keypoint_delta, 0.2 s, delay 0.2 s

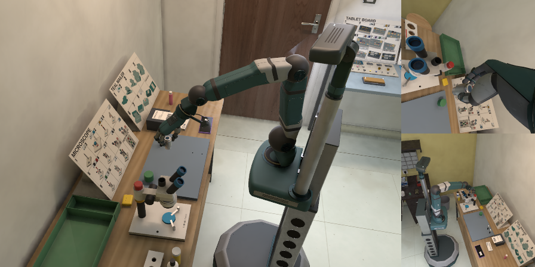R -94 937 1018, -10 97 24, -88 2 -48, 24, tips 15 27 124, 24 65 125, 6 67 125. Base. Camera 1321, 2 66 75, 100 -4 0

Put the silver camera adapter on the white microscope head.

R492508404471502486503500492t501517495i499492498m500491497 B500500500
